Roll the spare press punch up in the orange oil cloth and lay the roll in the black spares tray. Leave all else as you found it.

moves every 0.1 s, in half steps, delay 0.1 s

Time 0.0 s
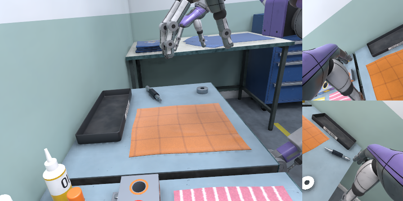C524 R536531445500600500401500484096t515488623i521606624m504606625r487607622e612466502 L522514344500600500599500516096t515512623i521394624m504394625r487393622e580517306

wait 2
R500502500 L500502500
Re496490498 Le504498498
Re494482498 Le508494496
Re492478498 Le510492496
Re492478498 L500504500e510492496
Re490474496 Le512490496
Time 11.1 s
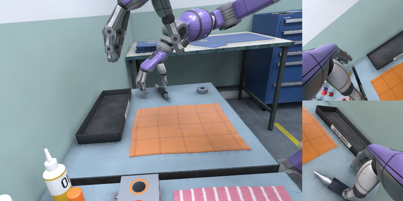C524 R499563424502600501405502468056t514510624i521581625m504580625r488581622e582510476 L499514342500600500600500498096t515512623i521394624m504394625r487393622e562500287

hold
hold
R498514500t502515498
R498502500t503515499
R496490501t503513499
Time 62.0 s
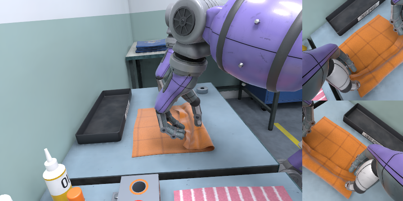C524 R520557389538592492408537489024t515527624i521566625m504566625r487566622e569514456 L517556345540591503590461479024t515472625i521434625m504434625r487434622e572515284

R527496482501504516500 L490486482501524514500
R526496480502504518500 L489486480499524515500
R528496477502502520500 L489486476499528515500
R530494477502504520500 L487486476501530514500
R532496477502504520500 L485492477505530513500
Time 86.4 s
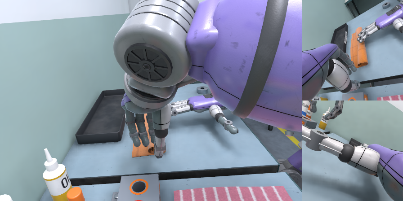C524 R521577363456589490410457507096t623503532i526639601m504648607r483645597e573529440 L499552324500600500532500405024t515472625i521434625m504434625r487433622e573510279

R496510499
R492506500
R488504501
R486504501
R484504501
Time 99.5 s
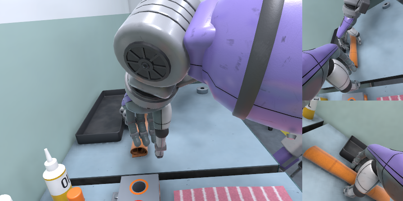C524 R490567369490599500401490499048t515516624i521579625m504579625r488580621e548514440 L499552324500600500533500405024t515472625i521434625m504434625r487433622e572510275

R500502498501500496500t500511500i500489500m500489500r500489500
R500502498501500496500t500511500i500489500m500489500r500488500
Rt500511500i500489500m500489500r500488500
Rt500508500i500496500m500495500r500495500
Rt500503500i500495500m500495500r500496500
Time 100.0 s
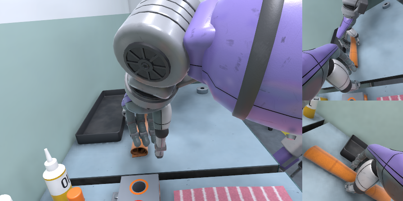C524 R490567369492600500400492499027t515525625i521567626m504567626r488566622e547514439 L499552324500600500533500405024t515472625i521434625m504434625r487433622e572510275

Rt500506498i500495499m500497499r500494500
Rt501518495i500488497m501493498
Rt502528490i499483494m501490496r500494499
Rt503531489i499482494m501490496r501493498
hold
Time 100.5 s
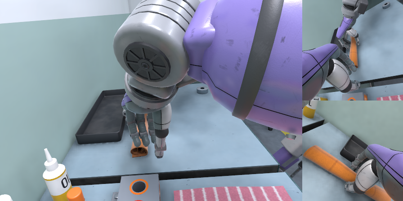C524 R490567369492600500400492499025t516526624i521565625m504565625r487563623e547514439 L499552324500600500533500405024t515472625i521434625m504434625r487433622e572510275

hold
hold
hold
R500498500
R500494500i499482494e497490503
R500490500
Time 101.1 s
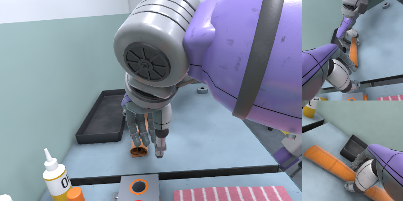C524 R490567369492600500400492499024t517526624i521565625m504565625r487562622e547513439 L499552324500600500533500405024t515472625i521434625m504434625r487433622e572510275

R500486498m500491497
R500484498r500495498
R500484498m500491497
R500486500
hold
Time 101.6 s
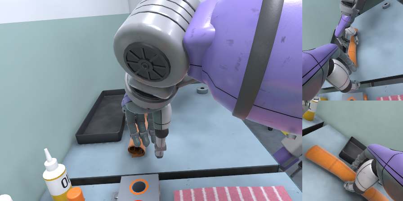C524 R490565368492600500400492499024t517526625i520565625m504564625r487560622e547512439 L499552324500600500533500405024t515472625i521434625m504434625r487433622e572510275

hold
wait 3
Rt501530490
hold
Ri501483495
Rt501529490
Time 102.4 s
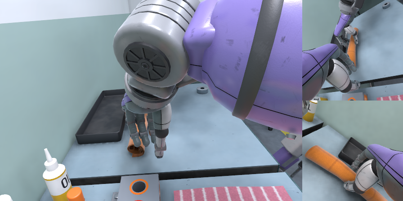C524 R490564369492600500400492499024t517525625i520565625m504564625r487560622e546512440 L499552324500600500533500405024t515472625i521434625m504434625r487433622e572510275

Ri500483495
hold
Rt500528491i499484495
Rm500492498r501497499
Rt500527491
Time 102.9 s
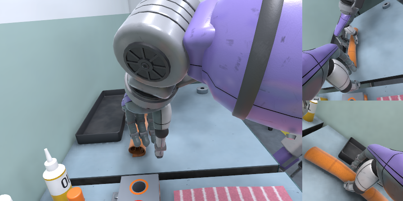C524 R490564369492600500400492499024t517525625i521565626m504564625r487560622e546512440 L499552324500600500533500405024t515472625i521434625m504434625r487433622e572510275

Rt500526492
Ri499485495
Rt500524493i499486496m501493497
R500488502t500523493
R501476504500498500500i500487496
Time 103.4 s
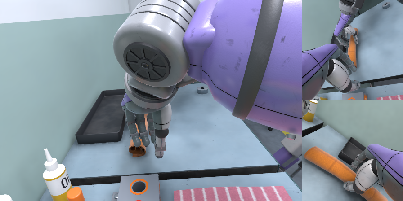C524 R490564369492600500400492499024t517525625i521565626m504563625r487560622e546512439 L499552324500600500533500405024t515472625i521434625m504434625r487433622e572510275

R501468506500496500500t500523494m500494498
R500464508500496500500t500524493
R497464513500496500500i499487496m500493498
R494464520500496500500
R493466524500496500500
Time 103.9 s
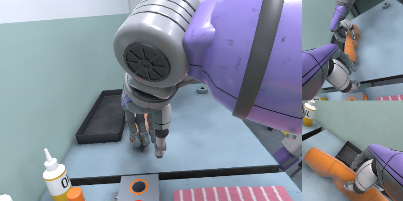C524 R490556370492600500400492496024t517524625i521564626m504563625r488560622e546509443 L499552324500600500533500405024t515472625i521434625m504434625r487433622e572510275

R490464529500496498500e496476529
R484468530500496498500t500524493e496476529
R478472531500496500500e500480527
R472478533500496500500m500494498e501484524
R468482532500496500500t500523494e501484522
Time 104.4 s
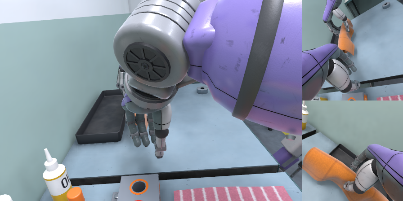C524 R486549378493600499401493493024t517524625i521564626m504563626r488560622e545504450 L499552324500600500533500405024t515472625i521434625m504434625r487433622e572510274

R465488534500496500500e502486518
R462488531e501488514
R459492527500498500500i499488497r500498499e500490508
R460500523500498500500t500522494e498494502
R456498522e498492498
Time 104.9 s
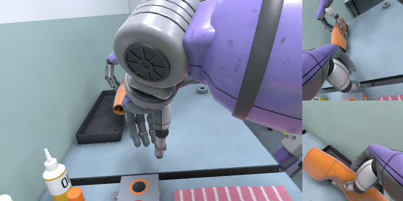C524 R477546386493600499401493490024t517524625i521564626m503563626r487560622e545501454 L499552324500600500532500405024t515472625i521434625m504434625r487433622e572510275

R460502521500498500500
R461502519t499520495i500489497
R464502514t499519495m501495498
R465506510
R466508505t499518495i500490497r500499500
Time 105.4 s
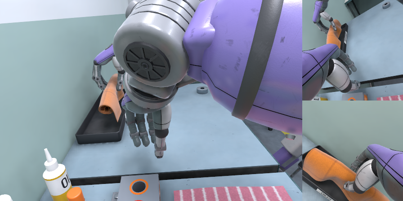C524 R466547391493600499401493488025t517524625i521565626m504563626r487560621e544499452 L499552324500600500533500405024t515472625i521434625m504434625r487433622e572510274

R470510504
R475508506
R485504505500500502500t500520495i499489497m500494498r501498499
Rt500522495i499488497r501497499
Rt501522494
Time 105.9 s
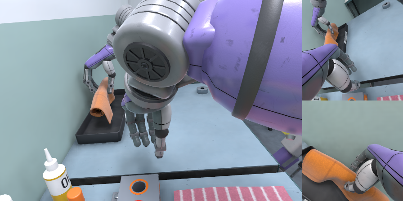C524 R459549393492600499401492488025t516524625i521564626m504563626r487560622e543500447 L499552324500600500533500405024t515472625i521434625m504434625r487433622e572510274

Rr500498499
Rt500520495i500489497
Rt500518495i500490497
Rt500517496m500495498r500499500
Rt500516496i500491497
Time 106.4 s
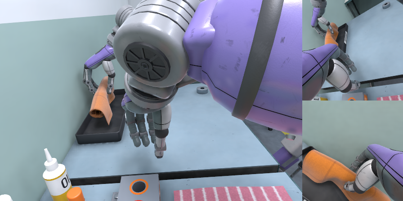C524 R459549393492600499401492488025t516524625i521564626m504563626r487560621e543500447 L499552324500600500533500405024t515472625i521434625m504434625r487433622e572510274

hold
hold
Rt500518495i499490497r501498499
Rt500519495m501494498
Rt500520495i499489497
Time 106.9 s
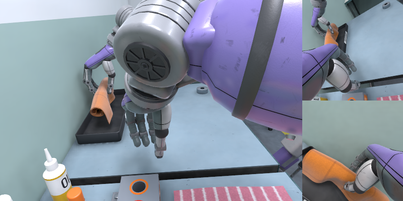C524 R459549393492600499401492488025t516524625i521564626m504563626r487561622e543500447 L499552324500600500533500405024t515472625i521434625m504434625r487433622e572510274

Rt501522495
Rt501522494i500488497m500493498
hold
Rt500520495i499489497m500494498
Rt500519495i499490497
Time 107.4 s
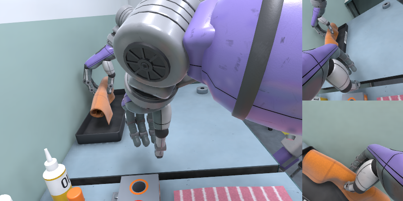C524 R459549393492600499401492488025t516524625i521564626m504563626r488561622e543500447 L499552324500600500533500405024t515472625i521434625m504434625r487433622e572510274

Rt500517496i499491497m500495498r500498499
hold
Rt500516496r500499500
hold
Rt500517496
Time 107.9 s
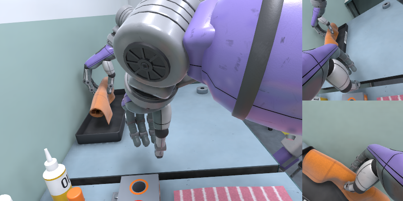C524 R459549393492600499401492488025t516524625i521564626m504563626r487561622e543500447 L499552324500600500533500405024t515472625i521434625m504434625r487433622e572510274

Rr500498499
Rt500519495i500490497
hold
R498500498
R492504500500502500500
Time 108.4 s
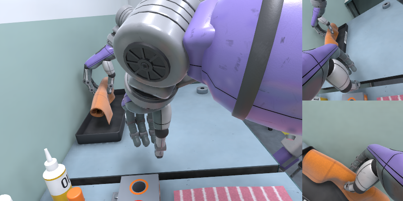C524 R459549393492600499401492488025t516524625i521564626m504563626r487561621e543500447 L499552324500600500533500405024t515472625i521434625m504434625r487433622e572510274

R487508499500504500500
R488512501500506500500
R490514500
R494516499500504500500m501494498
R496518501500504500500
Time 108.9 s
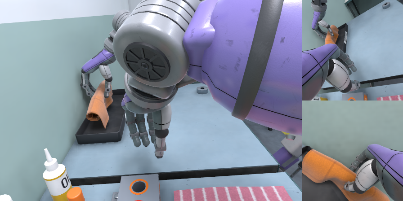C524 R456552393492600499401492491025t516524625i521564626m504563626r487561621e543501444 L499552324500600500533500405024t515472625i521434625m504434625r487433622e572510274

R496520501
R498518500m500495498
R502514502
R504510501
R508506500
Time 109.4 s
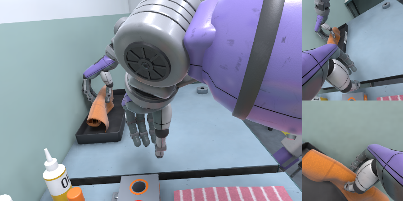C524 R456557393492600499401492493025t516524625i521564626m504563626r487561621e543503442 L499552324500600500533500405024t515472625i521434625m504434625r487433622e572510274

R514504499499500496500
R515504501501500494500t500520495m500494498
R515504501501500494500i499490497e499494504
R514504499501500494500e501494504
R512506499501500494500e500498502
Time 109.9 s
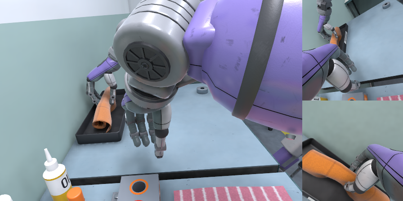C524 R460559393496600500400496493025t516524625i521564626m504563626r487561621e543503444 L499552324500600500533500405024t515472625i521434625m504434625r487433622e572510274

R512508499500500492500e500500498
R508506500501500494500
hold
hold
hold
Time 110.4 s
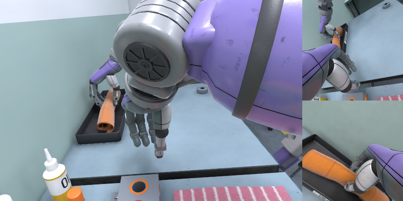C524 R462560393500600500400500493025t516524625i521564626m504563626r487561621e543503444 L499552324500600500533500405024t515472625i521434625m504434625r487433622e572510275

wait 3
R504498499499502496500
R508500498501504494500
R510500500501504494500
R512502499501504494500
R510504500500504490500
R506506499499502488500
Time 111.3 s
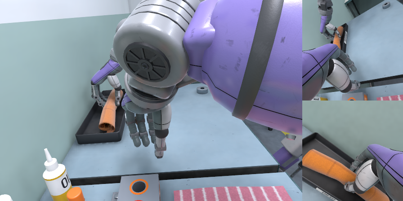C524 R464561393505600500400505496025t516524625i521564626m504563626r487561621e543503442 L499552324500600500533500405024t515472625i521434625m504434625r487433622e572510275

R502508500501502487500
R500510500502502489500
R498510500502500489500
R498510500500500490500
R496508501500500490500
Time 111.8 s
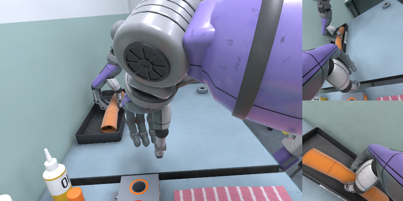C524 R465564393515599501401515497025t516524625i521564626m504563626r487561621e542503438 L499552324500600500533500405024t515472625i521434625m504434625r487433622e572510275

R496506501500500492500
R498504498501500494500
R498504500501500496500
hold
hold
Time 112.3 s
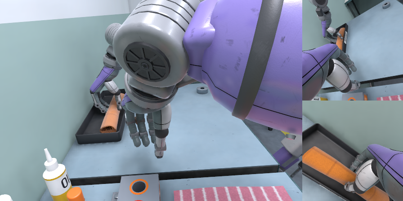C524 R464566393523597501403523497025t515524625i521564626m504563626r487561621e542502431 L499552324500600500533500405024t515472625i521434625m504434625r487433622e572510275

hold
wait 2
R500500500t501518496i500492498m500495498r501499500
Rt500511498i500497499m500500499r500503500
Rt500504499i500503500m500504500r500507500
Rt500501499i500505500m500505500r500508500
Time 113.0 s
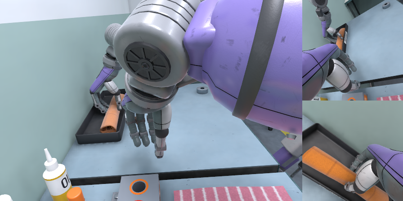C524 R464566393522597501403522497026t515524625i521565626m504565626r487564622e542502431 L499552324500600500533500405024t515472625i521434625m504434625r487433622e572510275

Ri500505500m500504499
Rt500501499i500504500m500503499
Ri500504500
Rm501500500
Rm500499500
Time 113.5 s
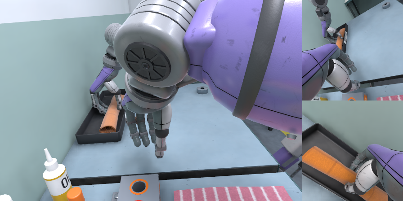C524 R464566393522597501403522497031t515524624i521569625m504570625r487570622e542502431 L499552324500600500533500405024t515472625i521434625m504434625r487433622e572510275

Rt500502500m500501500r500498500
Rt500506499i500498500m500499500r500495500
Rt501511498i500495499m500498499
Rt501513497i500494499m500497499
Rt501511498
Rt500509498i500496499m500499500r500499500
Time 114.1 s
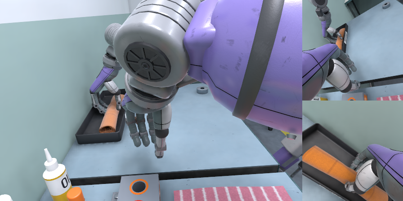C524 R464566393522597501403522497028t516526624i521568625m504569625r487566622e542502431 L499552324500600500533500405024t515472625i521434625m504434625r487433622e572510275

R498498500498500502500t500501499i500501500m500503500r500505500
R498498500499500504500t499493500i500507500m500507500r500510500
R498496500499500506500t499490500i500509500m500508500r500511499
R500494498t500490500i500508500
R500492498501500504500t500495500i500504500
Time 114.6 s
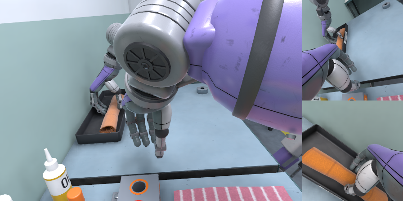C524 R464565393519598500402519497043t515519624i521576625m504576625r487576622e542502433 L499552324500600500533500405024t515472625i521434625m504434625r487433622e572510275

R500488500501500504500i500501500r500501500
R500482502499500506500
R502474502499500506500
R504470499500500508500
R504466499500500508500
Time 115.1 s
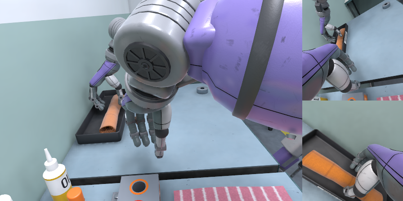C524 R464561393514599500401514497048t515515624i521578625m504578625r487578621e542502437 L499552324500600500533500405024t515472625i521434625m504434625r487433622e572510275

R506460501500500508500e499484531
R506456501500500508500e499482531
R508460500500500508500e502486526
R506470499499500506500e502490518
R504484499
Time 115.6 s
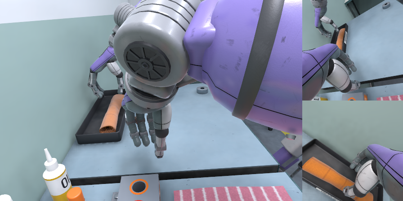C524 R465549393505600500400505497048t515515624i521578625m504578625r487578621e542498446 L499552324500600500533500405024t515472625i521434625m504434625r487433622e572510274

R502498500500500500500
hold
hold
R512492508500500502500t500494500i500506500m500506500r500506500 L504490499500496500500t500505500i500495500m500495500r500495500
R525482513499498504500t500489500i500511500m500512500r500512500 L506480501500492500500t500511500i500489500m500489500r500489500
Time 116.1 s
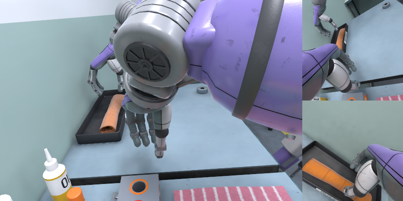C524 R466549393505600500400505497048t515515624i521578625m504578625r487578621e542498446 L499552324500600500533500406024t515473625i521434625m504434625r487433622e572510274

R536474517499498504500t500484500i500516500m500516500r500516500 L508472500500490500500t500516500i500485500m500485500r500487500
R541470520499498504500t500483500i500516500m500517500r500517500 L510468498500490500500t500518500i500483500m500483500r500485500
R544468521501496504500t500483499i500516499m500517500r500516500 L510464498500488500500t500518500i500483500m500483500r500483500
R548470524501496504500m500512500r500509500 L512464499500486500500t500518499i500483500m500482500r500482500
R552474530i500506499r500506500 L518466500500484500500t500517498i500484499m500483500r500484500
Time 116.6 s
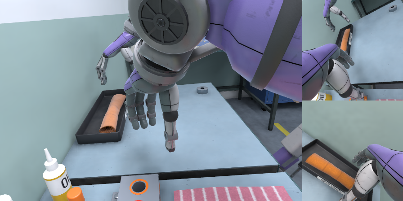C524 R476542398500600500400500495096t515491624i521603625m504603625r487603622e546497458 L501544324500600500542500409072t515496625i521409626m504410625r487410622e575507271

R554478533500496498500 L524472499500482500500t500513498i500488499m500487500r500486500
R555478535500496498500e528486553 L528474498500480500500i500493499
R555480537500496498500e530484553 L531476499502480500500
R558480539500496498500e532486552 L533476501502480500500
R557480535e533490548 L531478501500480498500
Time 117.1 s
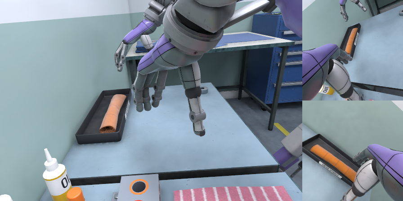C524 R491536407499600500400499492096t515488623i522606624m504606625r487607622e553494472 L508536323500600500557500418096t515512623i521394624m504394625r487393622e581502266

R552478534500496498500e532488544 L529476500500480500500
R550480534e534486542 L529478500500480500500
R548482530502496500500 L527482500500482498500
R543480527 L522480499500484500500
R539486526500498498500 L520484500500486500500
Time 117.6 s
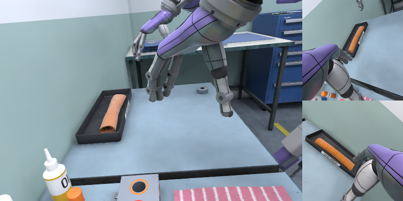C524 R505530416499600500401499489096t515488623i522606624m504606625r487607622e564491486 L516530324500600500572500430096t515512623i521394624m504394625r487393622e589496260

R531488522500498498500 L516486499500488500500
R519492514 L510492500
hold
L500500500
hold
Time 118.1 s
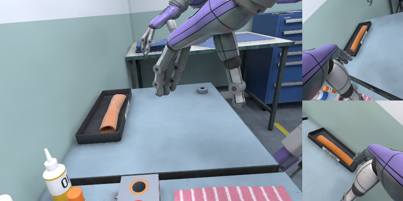C524 R510528419500600500401500488096t515488623i522606624m504606625r487607622e568490489 L519528323500600500575500434096t515512623i521394624m504394625r487393622e591493259

hold
hold
hold
hold
hold
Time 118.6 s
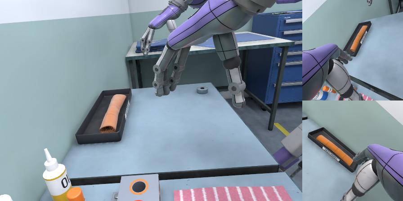C524 R510528419500600500401500488096t515488623i522606624m504606625r487607622e568490489 L519528323500600500575500434096t515512623i521394624m504394625r487393622e591493259

hold
hold
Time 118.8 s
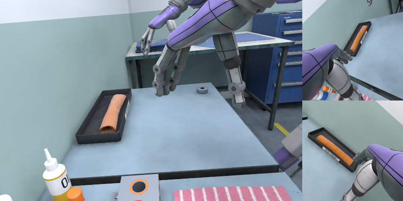C524 R510528419500600500401500488096t515488623i522606624m504606625r487607622e568490489 L519528323500600500575500434096t515512623i521394624m504394625r487393622e591493259

hold
hold
hold
hold
hold
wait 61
done
